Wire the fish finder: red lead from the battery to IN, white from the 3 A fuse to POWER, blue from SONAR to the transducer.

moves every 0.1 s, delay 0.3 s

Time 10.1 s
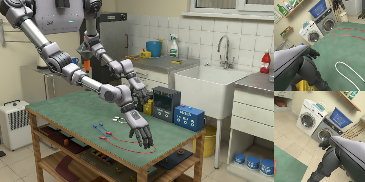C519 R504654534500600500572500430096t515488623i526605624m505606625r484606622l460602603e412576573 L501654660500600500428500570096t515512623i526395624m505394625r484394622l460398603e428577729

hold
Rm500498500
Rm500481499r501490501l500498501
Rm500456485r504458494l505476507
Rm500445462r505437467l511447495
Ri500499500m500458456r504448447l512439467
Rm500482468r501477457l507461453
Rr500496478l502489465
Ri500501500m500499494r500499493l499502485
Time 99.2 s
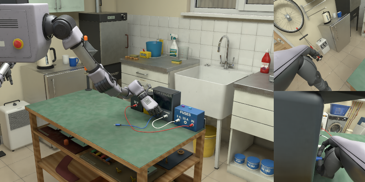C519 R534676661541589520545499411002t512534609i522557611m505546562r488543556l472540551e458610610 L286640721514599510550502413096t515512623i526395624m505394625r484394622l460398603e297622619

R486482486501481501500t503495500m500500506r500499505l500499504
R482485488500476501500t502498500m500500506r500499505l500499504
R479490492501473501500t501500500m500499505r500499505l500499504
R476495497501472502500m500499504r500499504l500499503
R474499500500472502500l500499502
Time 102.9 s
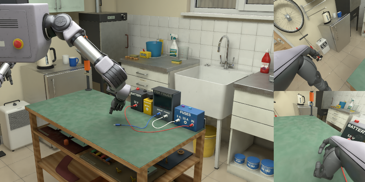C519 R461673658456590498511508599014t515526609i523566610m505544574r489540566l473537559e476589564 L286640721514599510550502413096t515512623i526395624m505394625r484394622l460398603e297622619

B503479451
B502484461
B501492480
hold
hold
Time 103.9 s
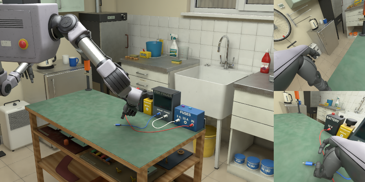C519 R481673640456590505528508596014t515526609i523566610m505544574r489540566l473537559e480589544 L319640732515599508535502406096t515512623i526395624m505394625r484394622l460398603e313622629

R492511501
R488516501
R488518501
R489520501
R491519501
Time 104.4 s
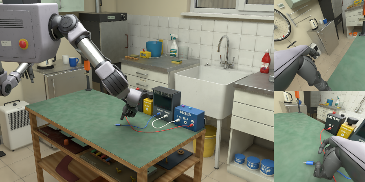C519 R480675640456590505528508596014t515526609i523566610m505544574r489540566l473537559e477592544 L319640732515599508535502406096t515512623i526395624m505394625r484394622l460398603e313622629

R494516501499500500500
R497512501
R499509500
R499506500
hold
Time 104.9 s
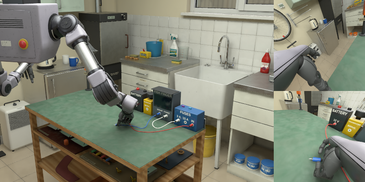C519 R474685641456590505528509596014t515526609i523566610m505544574r489540566l473537559e466602547 L319640732515599508535502406096t515512623i526395624m505394625r484394622l460398603e313622629

hold
Rt500502500i500499500
Rt500505500i500496500
hold
R500502499500500500500i500496501
Ri500496501
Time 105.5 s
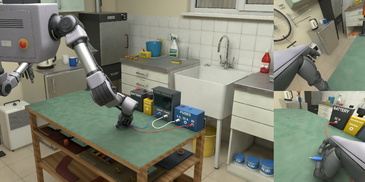C519 R474688641456590504528509596012t516528608i523565609m505544574r489540566l473537559e464604548 L319640732515599508535502406096t515512623i526395624m505394625r484394622l460398603e313622629

Rt499502501i499496501
Rt499502500i499495500
Rt499503500i499495500
Rt499503500i499495500
Rt500501500i500499499
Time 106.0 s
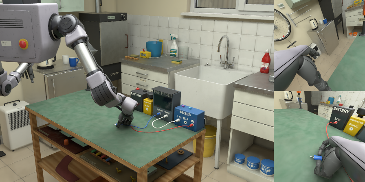C519 R474688641456590505528509596004t516532608i522558609m505544574r489540566l473537559e464604548 L319640732515599508535502406096t515512623i526395624m505394625r484394622l460398603e313622629

Rt501505498i500495497m500500498r500500498l500501498
Rt501510495i499491493m500500497r500500497l500500497
Rt501512495i499489493m500500497
Rt501512495i499489494m500500497r500500497l500500498
R500500500t501512496m500500497r500500497l500500498
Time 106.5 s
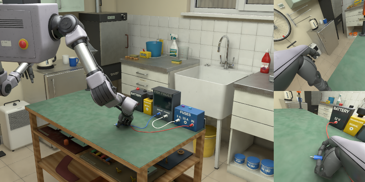C519 R474688641456590505528509596001t516533607i522555608m505544573r489540564l473538558e464604548 L319640732515599508535502406096t515512623i526395624m505394625r484394622l460398603e313622629

R500494500500503500500m500500497l500500498
R501487499499507500500m500500497r500500497l500500498
R503481500498511500500t502508496i499492496m500500497l500501498
R504478502498515500500t503506497i500494497m500500497r500501497l500501498
R505481505498519500500t503508496i499493496m500500497l500501498
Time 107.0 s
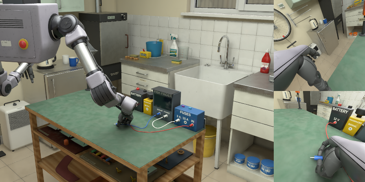C519 R474686641456590506531509595000t514534608i522555608m505544569r489540561l473538555e464604548 L319640732515599508535502406096t515512623i526395624m505394625r484394622l460398603e313622629

R507486507498523501500t503509496i499491495m500500497r500501498l500501498
R508491509498525501500t503511495i499490494m500501498r500501498
R509495510497526501500t503512495i499489494m500501498l500501499
R511496511497528501500r500501499l500501499
R513497511497528501500t503513494i499488494
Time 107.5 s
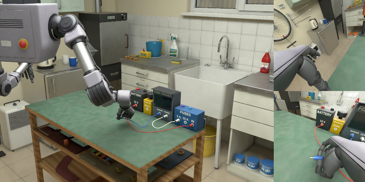C519 R478676644460590518565514575001t515534608i522555609m505544564r488542557l472539551e459603542 L319640732515599508535502406096t515512623i526395624m505394625r484394622l460398603e313622629

R512499510498527502500i499488493r500501500
R511499510498527502500
R512499511498528502500
R512498512498528503500
R511499511498527503500
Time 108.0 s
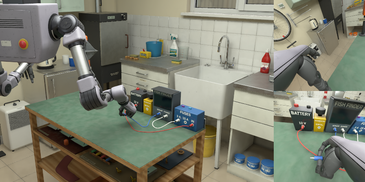C519 R484674650470590532592520533001t514534608i522554609m505545562r488543556l472540551e450611550 L319640732515599508535502406096t515512623i526395624m505394625r484394622l460398603e313622629

R511499511498528503500
R511499512499528503500
R512499512499527503500
R512499512499527503500t505514494
R512498513499527503500
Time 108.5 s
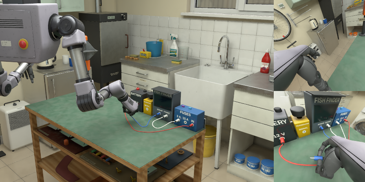C519 R492673657484589543595526481001t514534608i522554609m505545562r488543556l472540550e444619565 L319640732515599508535502406096t515512623i526395624m505394625r484394622l460398603e313622629

R512499513500527503500
R513500513501527503500t504512494i499489494
R512503512501525503500t504514493i499488493
R510506511500524502500t504512494i499489494
R508510511500520502500i499490494
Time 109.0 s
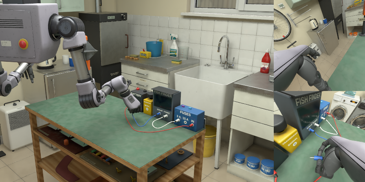C519 R498673663500588547575531441000t515534608i522555609m505545562r488543556l472540550e444621580 L319640732515599508535502406096t515512623i526395624m505394625r484394622l460398603e313622629

R507513511501515501500t504510495i499491495
R507512507501510501500t503508496i499493496
R505508504500506501500t503510495i499491495
R503505502500503500500t503509496i499492496
R501503501t503507497i499494497
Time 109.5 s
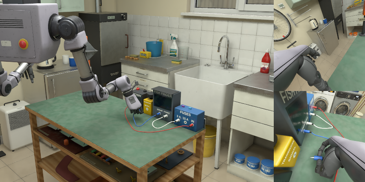C519 R504678669515588545546534418001t515534608i522555609m505545562r488543556l472540550e446620597 L319640732515599508535502406096t515512623i526395624m505394625r484394622l460398603e313622629

hold
hold
hold
R504501505
R509501510500501500500t502509496i499492496
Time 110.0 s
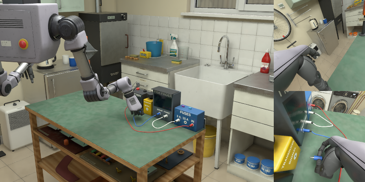C519 R505680670516588545544535417001t516534608i522555610m505545562r488543556l472540550e446620599 L319640732515599508535502406096t515512623i526395624m505394625r484394622l460398603e313622629

R513500514i499492495
R514501514t503509496
R511501511
R507501507
R505500504
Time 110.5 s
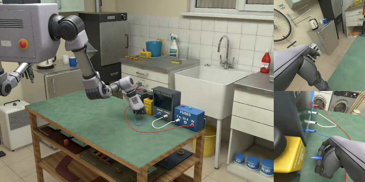C519 R510680674516588545543535417001t515534608i522555610m505545562r488543556l472540550e448619604 L319640732515599508535502406096t515512623i526395624m505394625r484394622l460398603e313622629

R503500503
R502499502
R501498501
R501496501t502511495i499491495
R500495501t503513494i499489494
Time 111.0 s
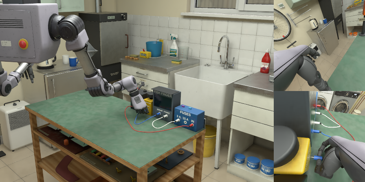C519 R513680677516588545543534416001t516534608i522555610m505545562r488543556l472540550e450617609 L319640732515599508535502406096t515512623i526395624m505394625r484394622l460398603e313622629

R501498501t503515493i499487492
R501502500t503513493i499488493
R502501500500501500500t503509496i499492496
R503500501
R503499502499502501500
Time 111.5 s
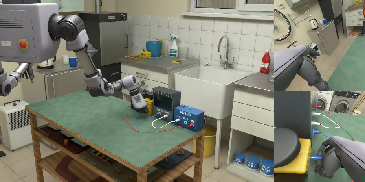C519 R513679678516588545543535417001t515534608i522555610m505545562r488543556l472540550e451617609 L319640732515599508535502406096t515512623i526395624m505394625r484394622l460398603e313622629

R503499502
R503499502500501500500t504511494i499490494
Rt505513493i499489493
Rt505515493i499487492
Rt506516491i499486491
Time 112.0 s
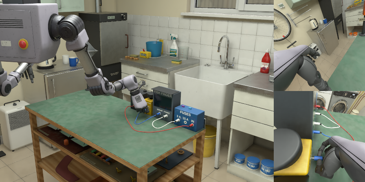C519 R514679678517588544541534415001t514534608i522555610m505545562r488543556l472540550e451616611 L319640732515599508535502406096t515512623i526395624m505394625r484394622l460398603e313622629

R502499501500501500500t506519490i499484489
R503499503499503500500
R504498505499505501500
R505497506499506501500
R505497506498506501500
